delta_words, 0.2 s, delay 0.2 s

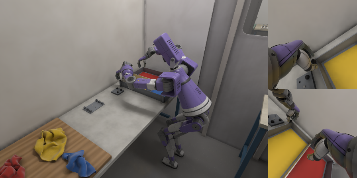R 74 768 1730, 0 100 0, -92 0 40, 39, tips 15 20 125, 21 74 126, 4 74 126, -13 75 122. L -164 859 1626, 0 100 0, 79 0 -61, 32, tips 15 -24 124, 21 -71 125, 4 -70 125, -13 -70 122. Base. Camera 1760, -1 52 85, 100 2 0

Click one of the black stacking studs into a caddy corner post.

R right 0 close 1t500500500i499500500m500500500r500499500 L up 7 open 1t500501500i500500500m500500500r500500500 B500500500
